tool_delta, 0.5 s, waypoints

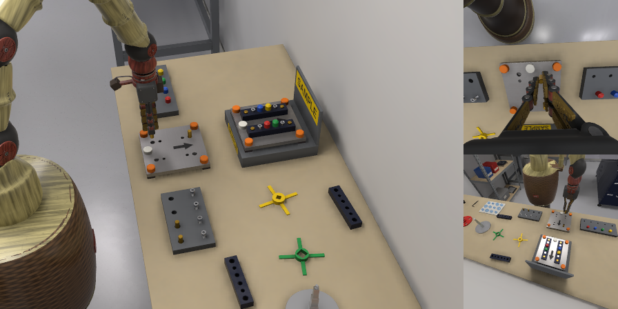R -232 1209 1368, 1 100 -1, -23 1 97, 9. Base. Camera 1298, 0 69 72, 100 0 0

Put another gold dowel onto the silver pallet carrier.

R500508520499500500491
